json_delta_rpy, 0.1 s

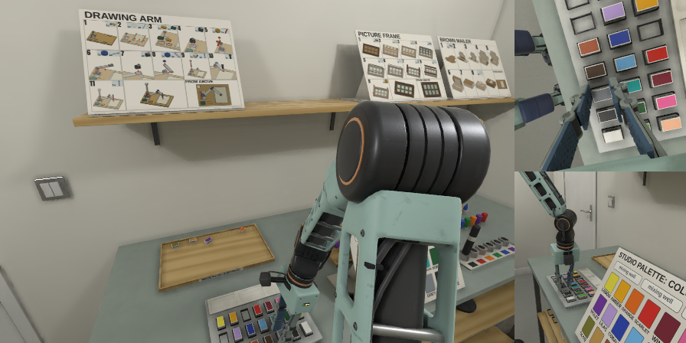R 355 -80 47, 1 23 -97, 100 0 1, 29. Base. Camera 8 105 666, 87 -30 -39, -33 -95 0

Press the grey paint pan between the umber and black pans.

{"arm": {"position": {"x": 0.0, "y": 0.0, "z": -1.4}, "grip": 0.14}}
